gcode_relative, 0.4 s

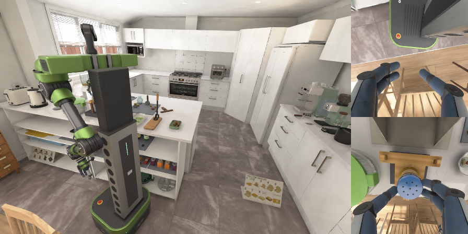R 675 -327 1152, -1 -3 -100, -90 -44 3, 47, tips 0 -32 145, 12 33 147, -12 31 146. L 37 219 761, 0 0 -100, -100 0 0, 40, tips 0 29 145, 12 -28 146, -12 -28 146. Base. Camera -915 584 1675, 44 -78 -44, -86 -51 4

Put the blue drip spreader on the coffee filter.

T1 G91 G1 X0.3 Y0.1 Z-0.2 A0.0 B0.0 C0.0 S77.0
T1 M100 (thumb) 0.0 -18.2 0.0
T1 M100 (index) 0.0 12.5 0.1
T1 M100 (middle) 0.0 14.4 0.1
T2 G91 G1 X0.0 Y0.0 Z0.0 A0.0 B0.0 C0.0 S39.9
